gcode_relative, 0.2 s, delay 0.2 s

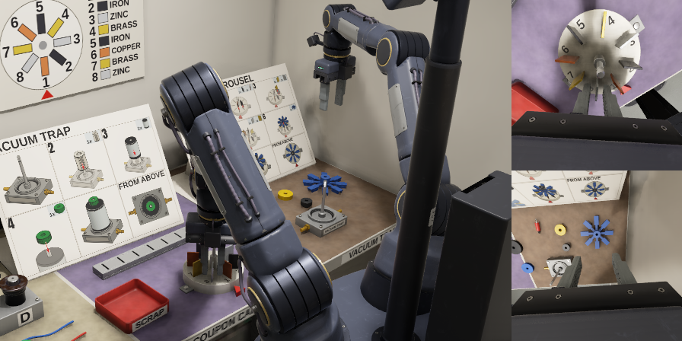R 546 -471 241, 0 0 -100, 0 -100 0, 50. L 384 76 54, 0 0 -100, -71 -71 0, 20. Base. Camera -566 938 930, 62 -64 -45, -70 -71 5

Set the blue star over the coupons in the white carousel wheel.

T1 G91 G1 X0.3 Y0.0 Z-45.3
T2 G91 G1 X-1.4 Y7.5 Z41.8
